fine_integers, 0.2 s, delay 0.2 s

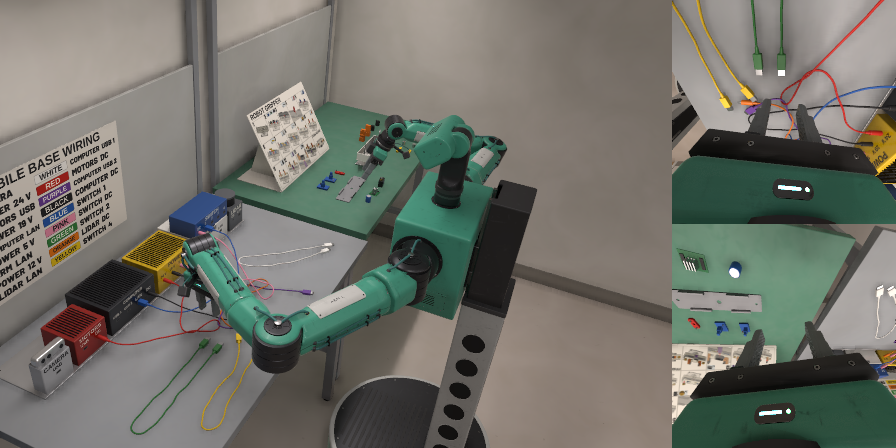R 435 -465 174, 39 13 -91, -32 95 0, 60. L 561 392 99, -2 -11 -99, 99 -16 0, 38. Base. Camera -150 1436 1178, 29 -80 -53, -92 -39 9
43540,-46506,17415,-4468,26873,954,6030,56057,39176,9936,23281,19893,-1331,3788,0,0,0

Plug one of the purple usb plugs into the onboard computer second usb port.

43563,-46517,17424,-4467,26870,950,6030,50671,34081,7638,28047,12948,-1725,3788,21,7,-5
